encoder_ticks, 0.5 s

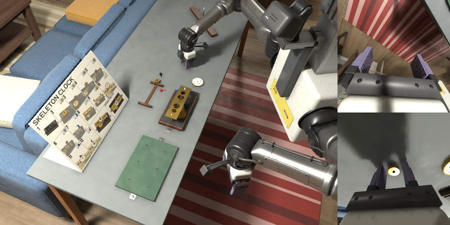R joints 83 85 -103 115 -99 73 12, 379 -471 816, 0 0 -100, -33 94 0, 41. L joints -16 129 26 125 125 -73 45, 377 311 1086, 0 0 -100, 0 -100 0, 94. Torso joints 406. Base. Camera 628 693 1946, -8 -60 -80, -99 13 0
2996,3021,879,3361,919,2877,2183,41,1869,3518,2344,3476,3465,1213,2558,94,406,0,0,2048

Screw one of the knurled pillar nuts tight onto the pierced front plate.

2996,3022,880,3359,925,2873,2179,20,1869,3518,2344,3476,3465,1213,2558,94,406,0,0,2048
